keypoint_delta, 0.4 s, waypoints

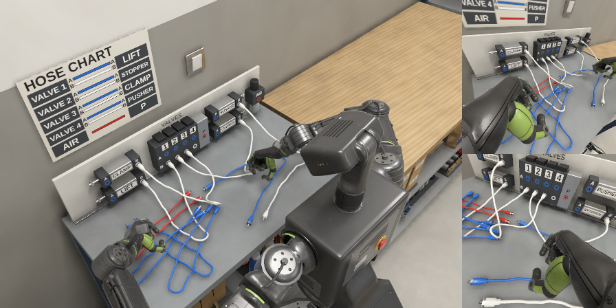R 55 1068 974, -25 89 -37, -73 8 68, 15, tips 17 26 106, 18 68 108, 6 44 75, -10 40 66, -21 39 60. L -229 965 663, 59 74 31, 46 1 -89, 14, tips 17 -26 107, 17 -68 108, 7 -44 74, -10 -41 66, -21 -39 60. Base. Camera 1147, -3 70 72, 100 4 0

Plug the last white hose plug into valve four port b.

R504533425536505501513500481i500500500m500500500r500500499l500500500 L500500500502501496498501504i500500500m500500500l500500500 B500500500
